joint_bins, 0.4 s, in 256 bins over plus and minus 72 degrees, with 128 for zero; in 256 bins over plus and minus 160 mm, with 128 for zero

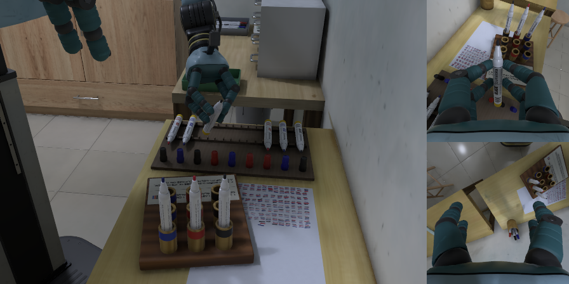R joints 92 37 -66 78 86 -115 -50, 536 -220 1138, 0 0 -100, 0 100 0, 112, tips 19 -66 131, 19 66 131, -19 66 131, -19 -66 131. L joints 56 80 -89 125 53 -16 109, 456 184 905, 55 -56 -61, -67 -74 7, 11, tips 19 13 130, 19 -14 130, -19 -13 131, -19 14 130. Torso joints 723. Base. Camera 822 -383 1241, -47 72 -51, 84 55 0

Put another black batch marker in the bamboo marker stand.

128 128 128 128 128 128 128 255 128 128 128 128 128 128 128 128 128 128 128 128 54 89 202 114 59 137 173 0 128 128 128 128 128 128 128 128 128 128 128 128 128 128 128 128
